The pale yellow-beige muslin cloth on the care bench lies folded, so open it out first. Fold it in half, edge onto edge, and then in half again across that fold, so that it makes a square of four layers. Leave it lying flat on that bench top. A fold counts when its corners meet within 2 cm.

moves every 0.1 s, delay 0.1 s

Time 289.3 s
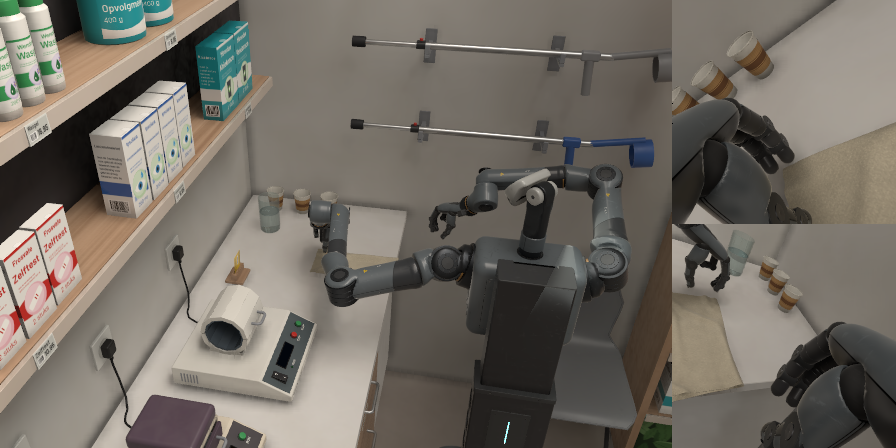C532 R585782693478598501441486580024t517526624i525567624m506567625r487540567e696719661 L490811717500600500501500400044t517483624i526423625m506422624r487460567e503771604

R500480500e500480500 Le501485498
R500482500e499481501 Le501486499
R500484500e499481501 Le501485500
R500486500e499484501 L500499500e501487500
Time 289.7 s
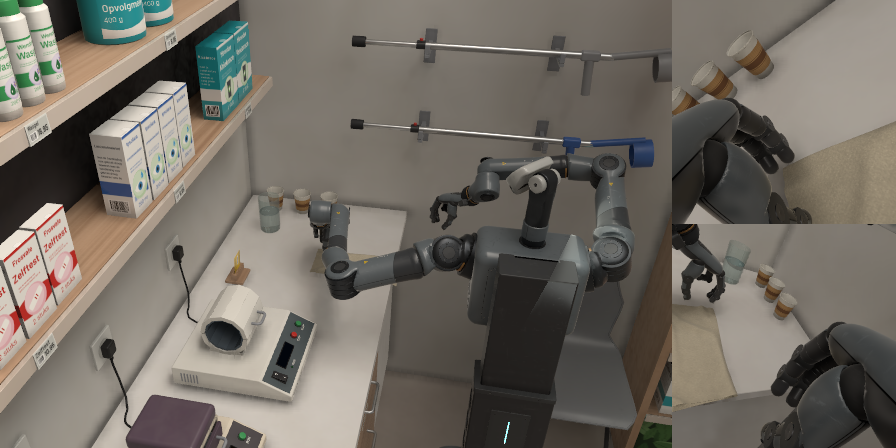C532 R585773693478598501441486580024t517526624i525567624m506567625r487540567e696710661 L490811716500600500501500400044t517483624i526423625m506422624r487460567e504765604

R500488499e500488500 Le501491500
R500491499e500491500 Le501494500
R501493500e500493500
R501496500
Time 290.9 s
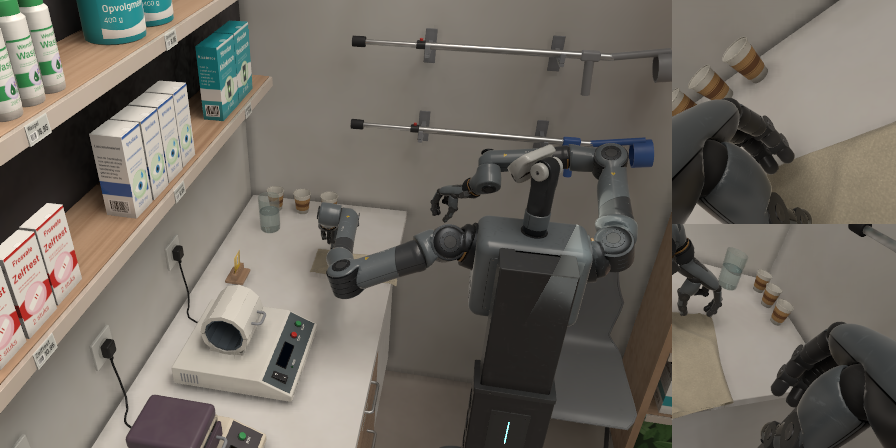C532 R585767693478598501441486580024t517526624i525567624m506567625r487540567e696704662 L499810713500600501504501400044t517483624i526423625m506422624r487460567e505761599

L537504486501496500500
L537507486501496500500
R500500500 L535510486500497499500e507507487
L530513489e505505491
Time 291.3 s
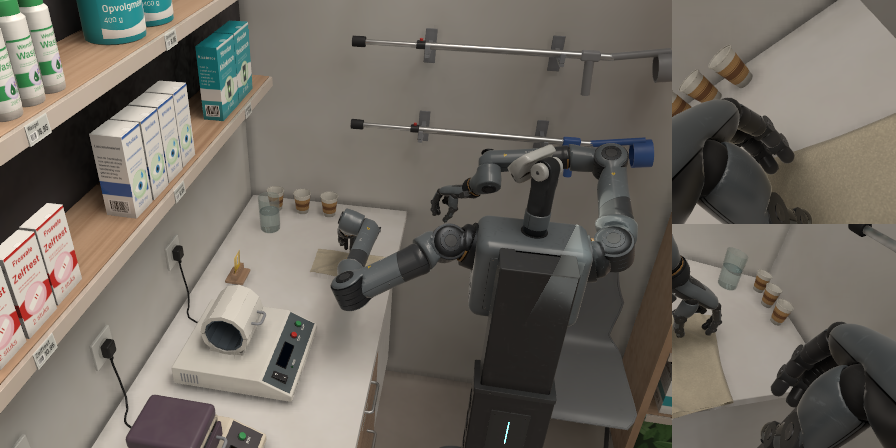C532 R585767693478598501441486580024t517526624i525567624m506567625r487540567e696704662 L514813707499600503510503401044t517483624i526423625m506422624r487460567e509765591

L525516492500500500500
L517518495
L510518497
L504515498
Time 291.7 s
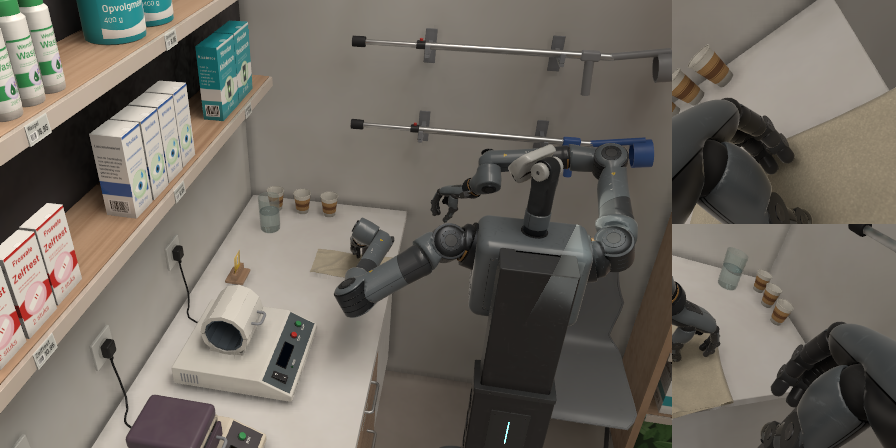C532 R585767693478598501441486580024t517526624i525567624m506567625r487540567e696704662 L524820704500600503511503401044t517483624i526423625m506422624r487460567e511768588

L502511499
L501506500
hold
hold
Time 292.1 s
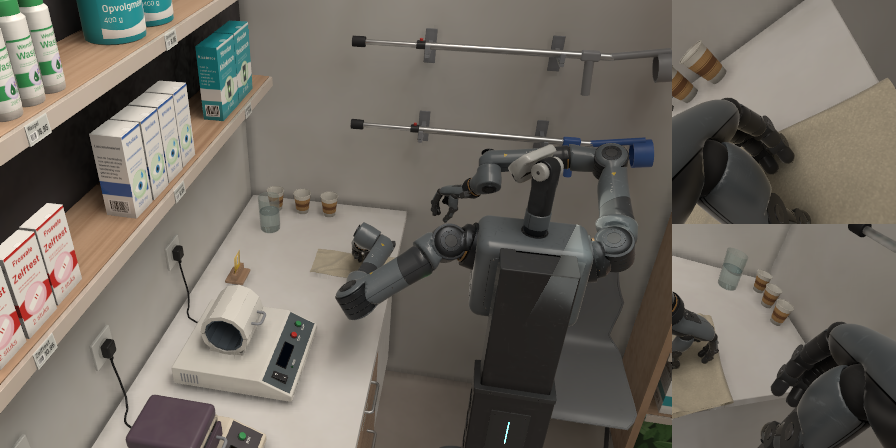C532 R585767693478598501441486580024t517526624i525567624m506567625r487540567e696704662 L525823703500600504511504401044t516483624i526423625m506422624r487460567e512770588

hold
L505504498500501500500
L509504497500502500500
L508504498t502501500
hold
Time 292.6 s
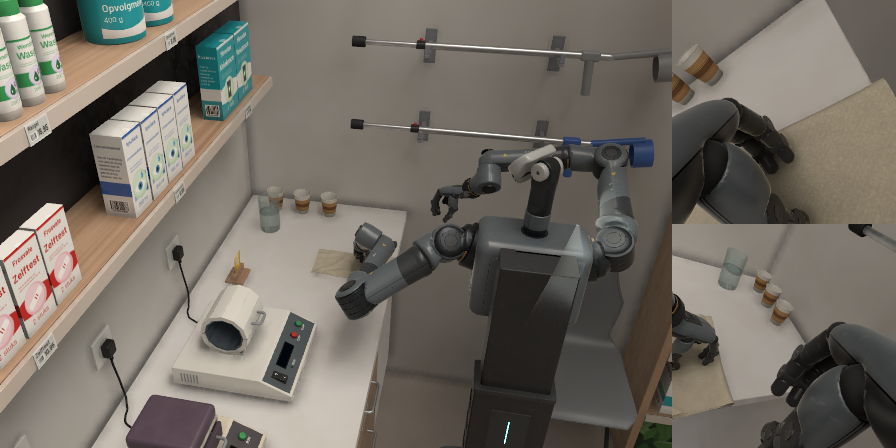C532 R585767693478598501441486580024t517526624i525567624m506567625r487540567e696704662 L527823703499600503509503400043t515482624i526423625m506422624r487460567e512770588

Lt503502500
hold
hold
Lt503501500e505508497
Li500499500e514523495
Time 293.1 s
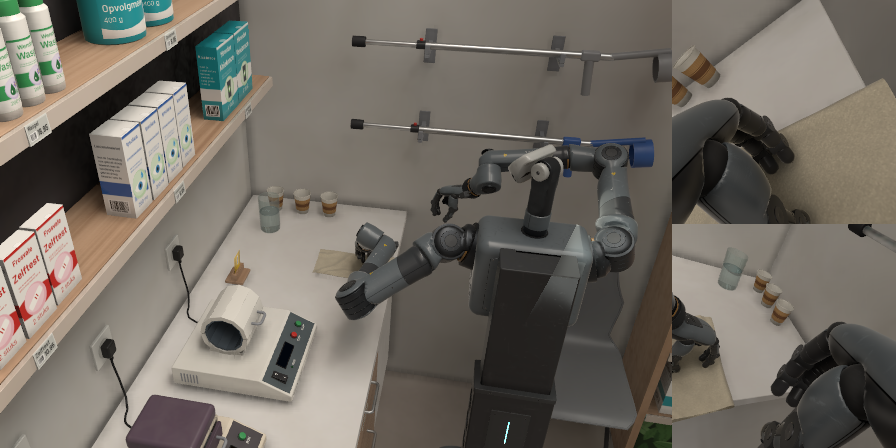C532 R585767693478598501441486580024t517526624i525567624m506567625r487540567e696704662 L527823703499600503509503400044t516483623i526423625m506422624r487460567e512770589

Lt503501501e524536496
Le529540498
Le532540500
Lt502502501e534538503
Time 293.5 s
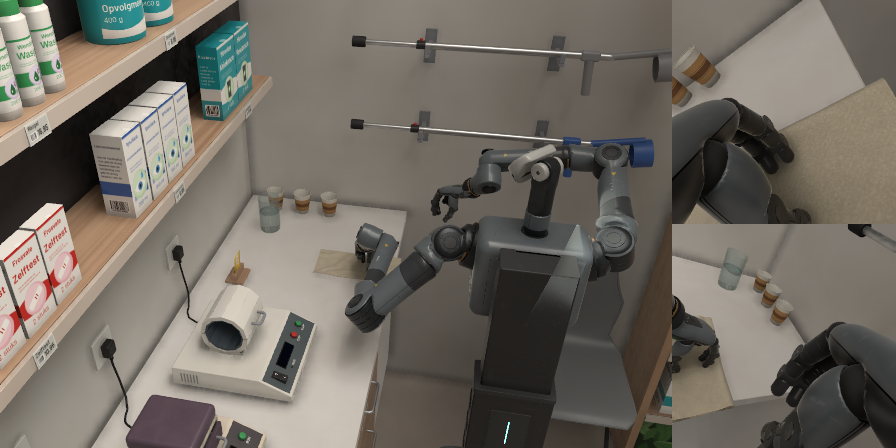C532 R585767693478598501441486580024t517526624i525567624m506567625r487540567e696704662 L527823703500600503509503400044t517483623i526423625m506422624r487460567e520783588

Le536536506
L501505499e539534509
Lt502502500e540531511
L501505500500501500500t502502500e541527514
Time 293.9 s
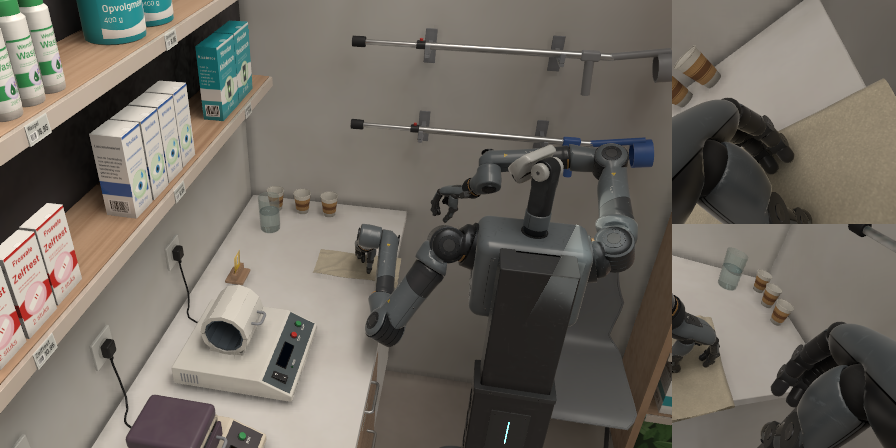C532 R585767693478598501441486580024t517526624i525567624m506567625r487540567e696704662 L527822703499600504509504400044t517483624i526423625m506422624r487460567e535798591

R505499502499501499500t500495500i500505500m500505500 L502501500t502504500e535521514
R520498506499504498500t500490500i501511500m500510500 L503490499500499500500e517510510
R534496510499506498500t500485500i501515500m500515500 L504479499502497502500e506504504
R544494512500508498500t500487500i501513500m500513500 L507475497506492505500t499500500
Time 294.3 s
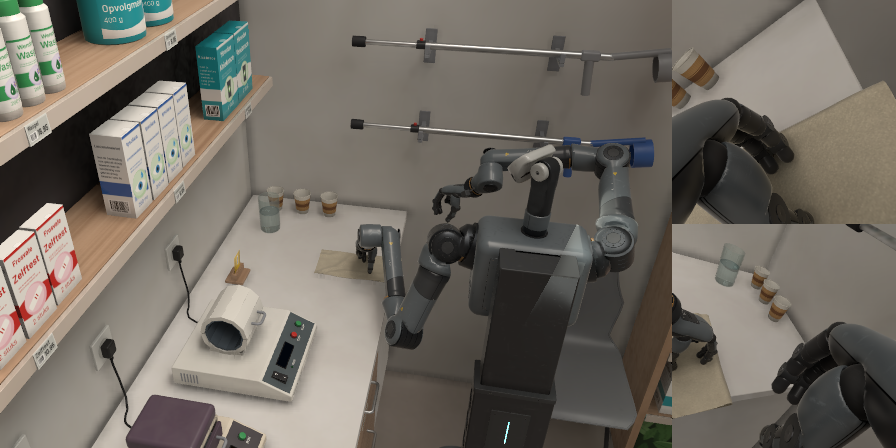C532 R589767694480598501443488581034t517522624i526572624m506572625r487540567e699703661 L528821703500600503509503400047t519486624i526423625m506422624r487460567e547807596

R549495511499509497500t500491500 L511478496509488508500t498498500e515502488
R550495511499509496500 L513480496510487509500e509497482
R544496510499508497500 L513483496509488508500e507497483
R533497508499506497500 L511489497507491507500e506498487
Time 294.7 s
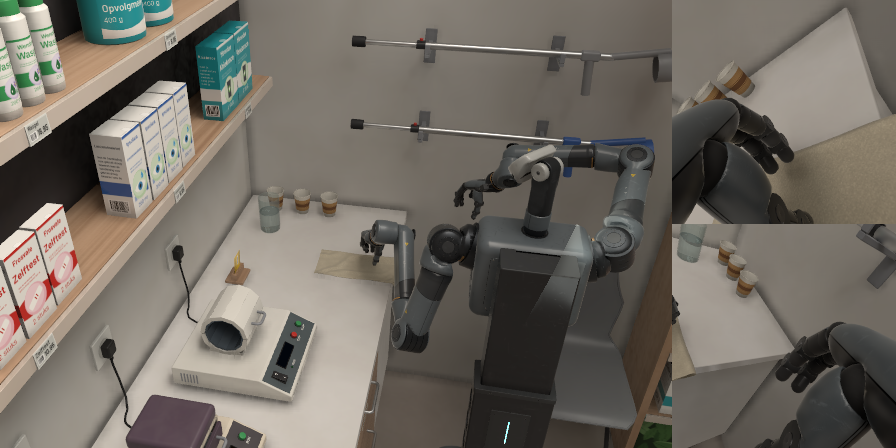C532 R609765699483599502454490588059t517509624i527584624m506585625r487540567e713701654 L531811702488598514523517404046t517485624i526423625m506422624r487460567e552807592

R526498506499504497500 L509493498506493505500
R523498505499504498500 L508493499506494504500e538510501
R527498505499505498500 L511493498506494505500e574515511
R538497507499506497500 L518493497507491507500e568506502
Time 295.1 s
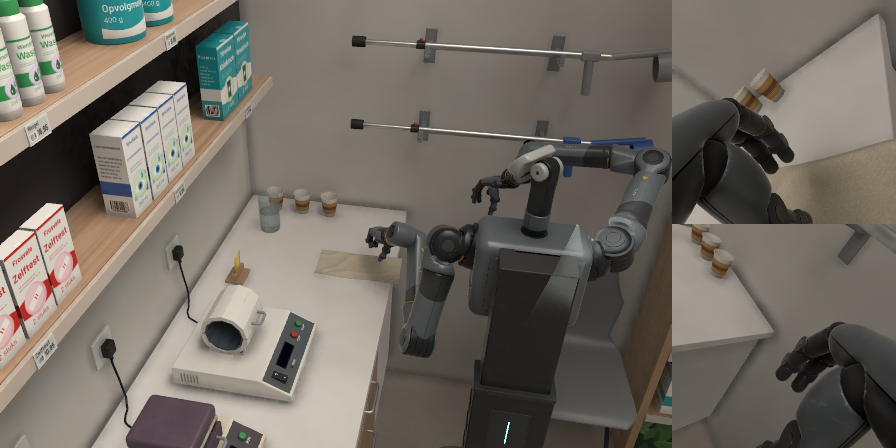C532 R622763702487599502461493592060t517508624i527585624m506585625r487540567e721701649 L535806701478595522533529410046t517484624i526423625m506422624r487460567e560808589

R548496508499508497500 L523492495508488509500e533494486
R550496507499509497500 L524494493509487509500e507490477
R548496505499509497500 L523498493510487509500e494491479
R547497505499509496500 L523503495510487509500e486494485
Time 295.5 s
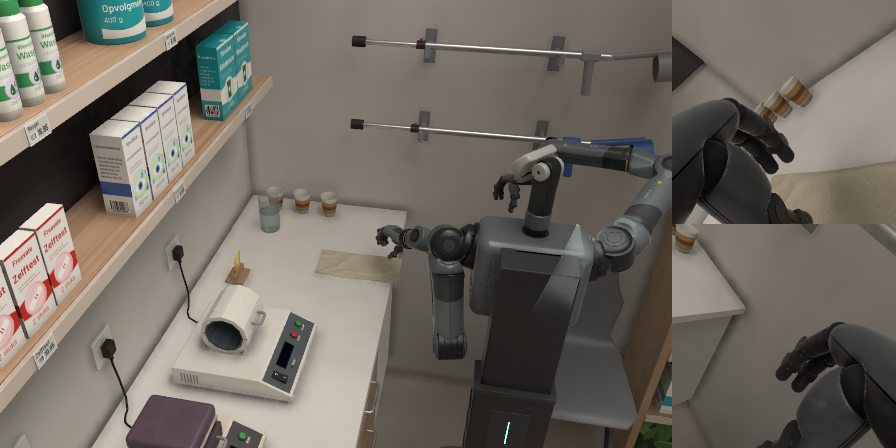C532 R642762705491600502471495596060t517508624i527585624m506585625r487540567e731702640 L543802699463589528544543421045t517484624i526423625m506422624r487460567e578808585

R548498506499508496500 L524505496510487509500e480498494
R549498505498508497500 L523508496510487509500e477501503
R547498504498508497500 L522511495510487509500e477504511
R541499502499507497500 L520514495510487509500e478506518
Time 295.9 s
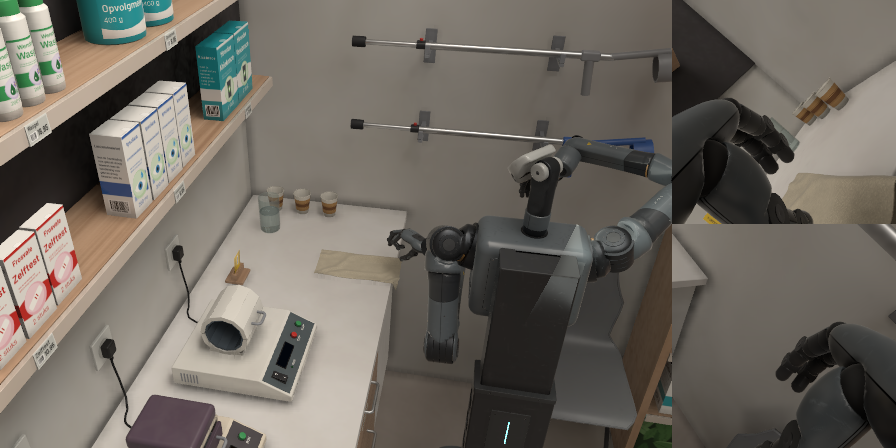C532 R663761707496600501483498599060t517508624i527585624m506585625r487540567e740703629 L553803697446578532551561439045t517484624i526423625m506422624r487460567e571807582

R533499501500506497500 L517517496509487509500e482508525
R525499501500505498500 L514519497509487509500e486508530
R519499501499504498500 L512521498510486509500e491508531
R510500501 L509523498510486509500e503508527
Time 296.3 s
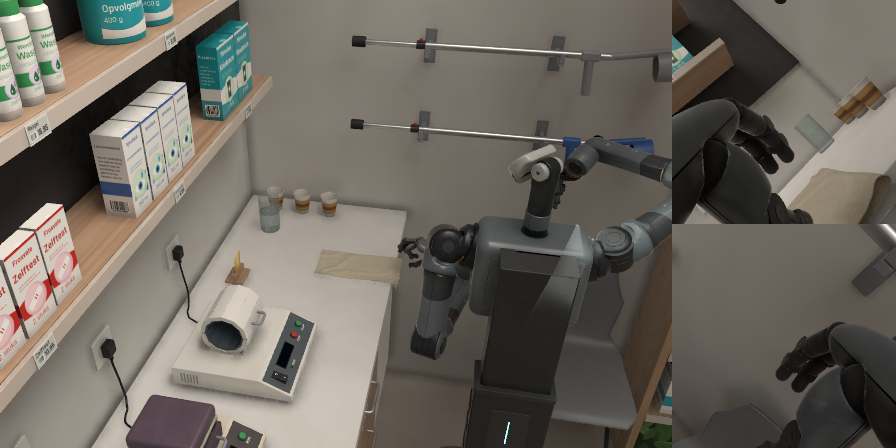C532 R678760707499600501493499600060t517508624i527585624m506585625r487540567e744705621 L561809695430564531551576460045t517484624i526423625m506422624r487460567e564810592

L506524499510486509500
R500500500 L501524500509487508500
L495524501508488507500
L485522503505493504500
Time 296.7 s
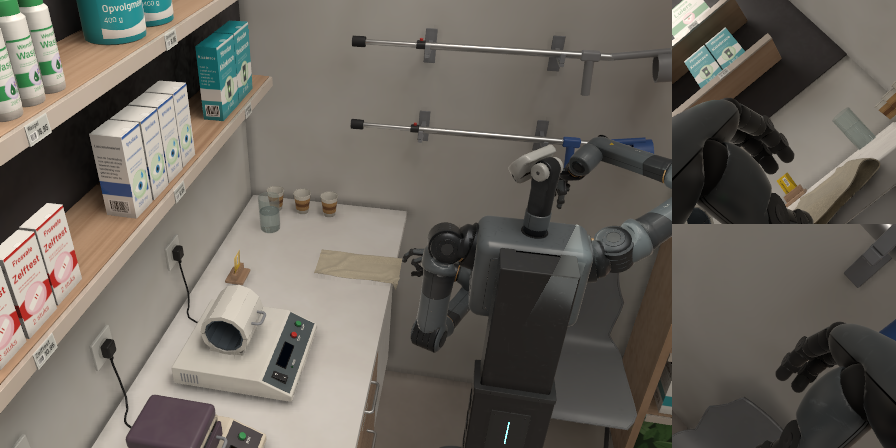C532 R681760708500600500494500600060t517508624i527585624m506585625r487540567e745705620 L564819694417549525546587483045t517484624i526423625m506422624r487460567e567813602

L478517504
L478509504
L484503502
L492500501
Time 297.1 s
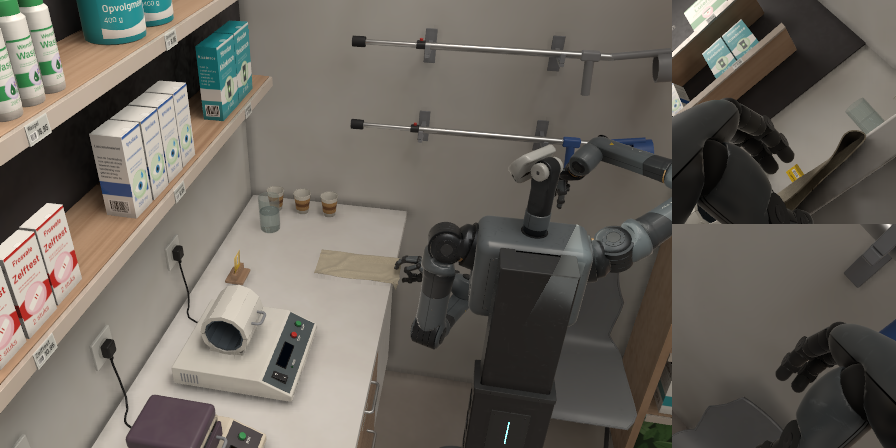C532 R681760708500600500494500600060t517508624i527585624m506585625r487540567e745705620 L556826696413545522544589490045t517484624i526423625m506422624r487460567e566813605

hold
R500500500
hold
hold
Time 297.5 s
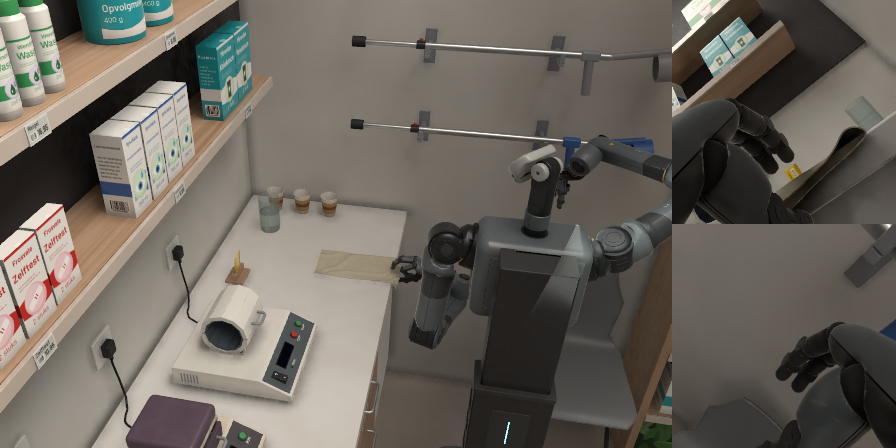C532 R681760708500600500494500600060t517508624i527585624m506585625r487540567e745705620 L554826696413545522544589490045t517484624i526423625m506422624r487460567e565813605

L498502500
L496503501
L494502501
L494499501
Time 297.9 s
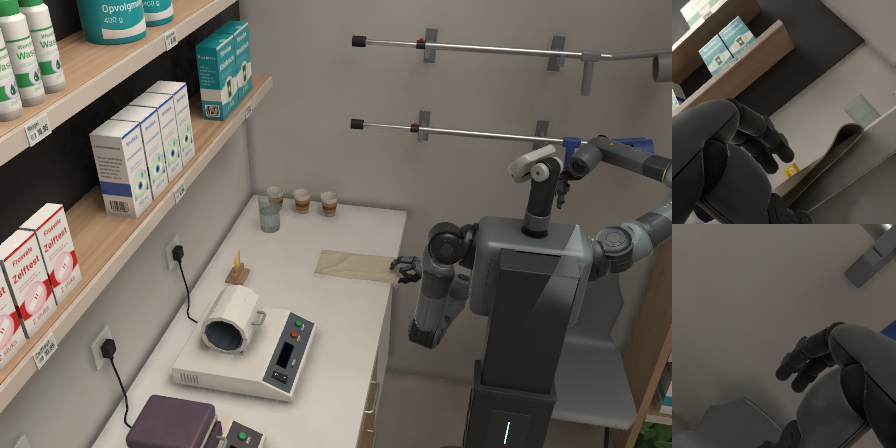C532 R681760707500600500494500600060t517508624i527585624m506585625r487540567e745705620 L553827697414545522544589489045t517484624i526423625m506422624r487460567e565813605

L496497500
L498494500
L499491500
L500489500
